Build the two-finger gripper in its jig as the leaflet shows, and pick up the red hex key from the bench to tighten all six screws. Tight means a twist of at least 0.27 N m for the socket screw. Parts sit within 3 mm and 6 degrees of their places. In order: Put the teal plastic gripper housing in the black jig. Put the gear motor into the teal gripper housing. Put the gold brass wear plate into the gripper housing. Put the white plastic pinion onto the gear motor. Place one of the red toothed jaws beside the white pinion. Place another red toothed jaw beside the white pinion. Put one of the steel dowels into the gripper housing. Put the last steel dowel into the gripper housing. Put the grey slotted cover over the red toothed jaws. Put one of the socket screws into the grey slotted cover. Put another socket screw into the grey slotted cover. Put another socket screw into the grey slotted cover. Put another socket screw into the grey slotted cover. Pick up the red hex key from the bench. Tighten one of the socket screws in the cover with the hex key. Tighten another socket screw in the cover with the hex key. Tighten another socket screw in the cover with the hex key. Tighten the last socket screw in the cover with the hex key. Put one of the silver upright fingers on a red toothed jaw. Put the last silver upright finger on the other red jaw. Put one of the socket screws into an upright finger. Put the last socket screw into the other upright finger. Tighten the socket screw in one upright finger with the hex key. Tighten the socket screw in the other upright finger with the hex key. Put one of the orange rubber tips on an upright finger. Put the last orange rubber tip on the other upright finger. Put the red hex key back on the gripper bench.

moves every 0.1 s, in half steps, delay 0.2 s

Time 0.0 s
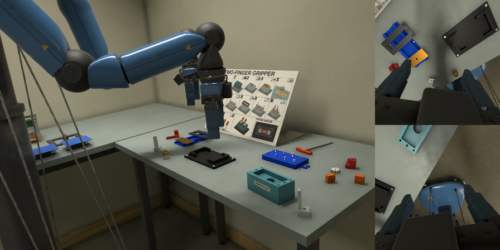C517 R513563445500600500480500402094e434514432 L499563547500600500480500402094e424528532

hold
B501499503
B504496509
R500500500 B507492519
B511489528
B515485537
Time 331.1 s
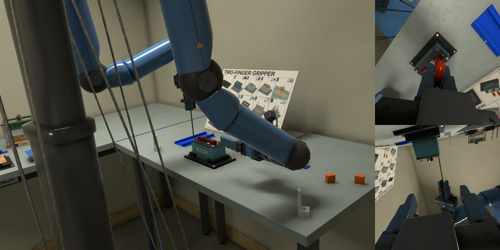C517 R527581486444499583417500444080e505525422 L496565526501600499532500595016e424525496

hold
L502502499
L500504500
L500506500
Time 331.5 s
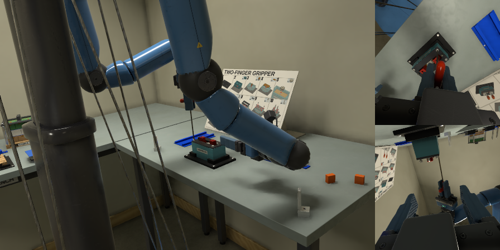C517 R527581486444499583417500444080e505525422 L496565526501600499528500596016e424525496

hold
L500508500500502500500
L500508500500510500500
L500508500500518500500
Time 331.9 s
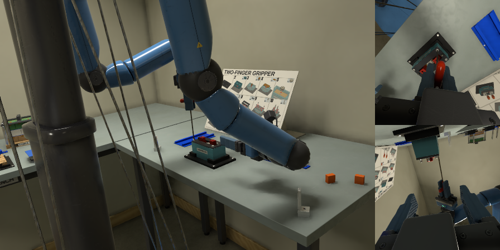C517 R527581486444499583417500444080e505525422 L496565526500600500528500596016e424525496

L500508500500522500500
L500508500500522500500
L500508500500514500500
hold
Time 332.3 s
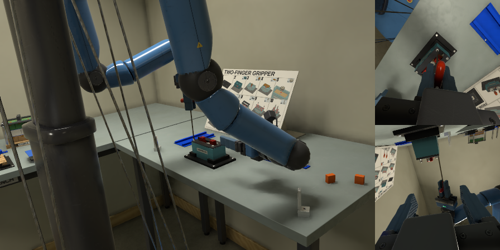C517 R527581485444499583417500444080e505525422 L496565526500600500540500591016e424525496

hold
L500506500499494498500
L500504500499488498500
L502504499500488500500
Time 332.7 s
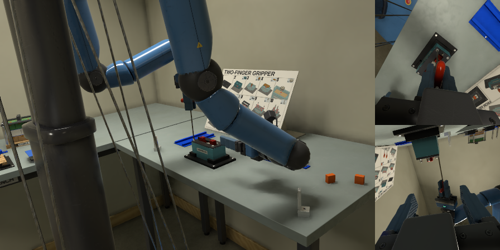C517 R527581486444499583417500444080e505525422 L496565526500600500544500590016e424525496

L502504499500488500500
L502504499499490498500
L500504500499494498500
L500506500499502498500
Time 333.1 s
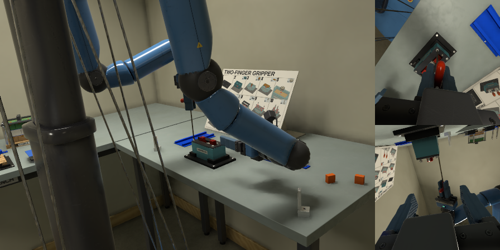C517 R527581486444499583417500444080e505525422 L496565526500600500535500594016e424525496

L500506500499510498500
L500508500500516500500
L500508500500516500500
L500508500497510500500
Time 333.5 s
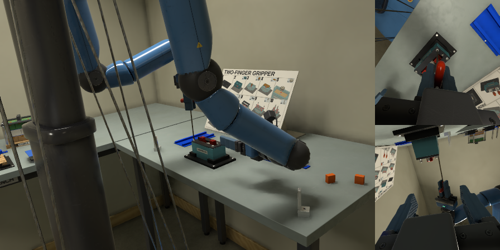C517 R527581486444499583417500444080e505525422 L496565526500600500540500592016e424525496

hold
L500508500500502500500
hold
hold
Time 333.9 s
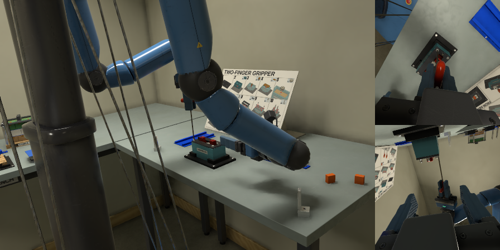C517 R527581486444499583417500444080e505525422 L496565526500600500544500590016e424525496

L498506501
L498502501
L498500501
L498498501
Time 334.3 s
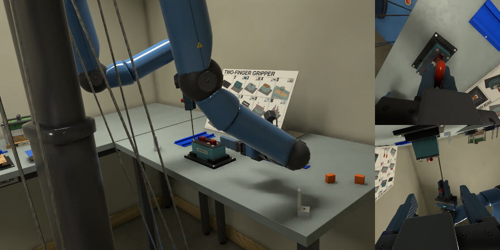C517 R527581486444499583417500444080e505525422 L496565526500600500544500590016e424525496

L498498501
L498498501
hold
hold
L502500499
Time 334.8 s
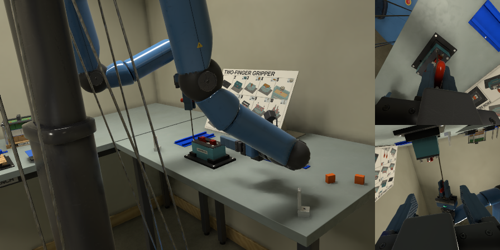C517 R527581486444499583417500444080e505525422 L495565526500600500544500590016e424525496

hold
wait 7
L500498500500510500500
L502498499500522500500
L502500499500526500500
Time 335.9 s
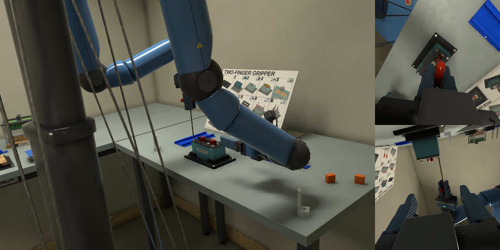C517 R527581486444499583417500444080e505525422 L496565526500600500547500588016e424525496

L500500497500524500500
L499500498500516500500
L500500500
hold
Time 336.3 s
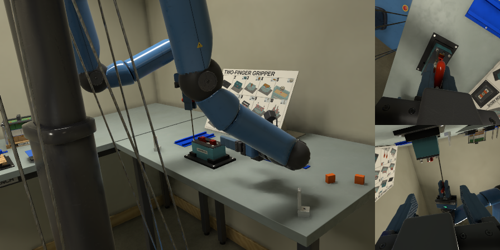C517 R527581486444499583417500444080e505525422 L496565526500600500561500580016e424525496

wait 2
L500502500
L500504500
L499504498
L500504500
